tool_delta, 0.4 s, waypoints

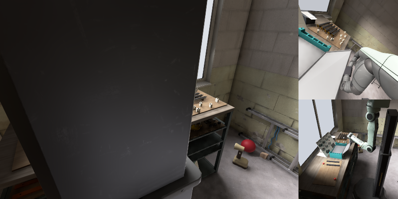R -21 424 753, 2 100 2, 93 -2 37, 17, tips 24 31 129, 23 80 130, 8 54 76, -14 52 68. Base. Camera 633, 0 44 90, 100 1 0

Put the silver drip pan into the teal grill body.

R482503520500499500485t502521491i504479489m500499501r500500500 B500500500
